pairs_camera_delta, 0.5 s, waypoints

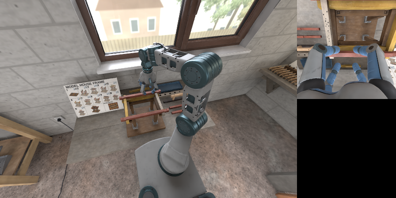R -5 -70 714, 0 62 79, -85 -41 33, 61, tips 0 -40 158, 40 0 158, 0 40 158, -40 0 158. Base. Head -14 52. Camera 822, 0 -62 -78

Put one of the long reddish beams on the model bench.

position x=-56 y=+15 z=+17 rotation rx=+0.1 ry=-0.3 rz=+0.1 grip=-1 thumb thumb_x=+0 thumb_y=-1 thumb_z=+0 index index_x=+0 index_y=+0 index_z=+0 middle middle_x=+0 middle_y=+0 middle_z=+0 ring ring_x=+0 ring_y=+0 ring_z=+0 | base forward=+0 left=+0 turn_left=+0.0 | head pan=-0.1 tilt=+0.0
